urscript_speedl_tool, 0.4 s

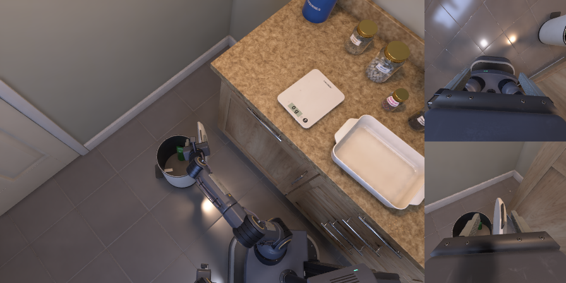R -48 1316 455, -4 65 76, 97 -16 20, 70. L -9 1185 -135, 0 100 0, 5 0 100, 110. Camera 1968, 2 95 32, 100 -2 0

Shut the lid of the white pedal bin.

speedl(in_tool([-0.008, 0.039, -0.012, -0.02, 0.00, 0.04]), a=5) # right
rq_move(92) # right
speedl(in_tool([0.000, -0.002, 0.001, 0.00, 0.00, 0.00]), a=5) # left
rq_move(0) # left
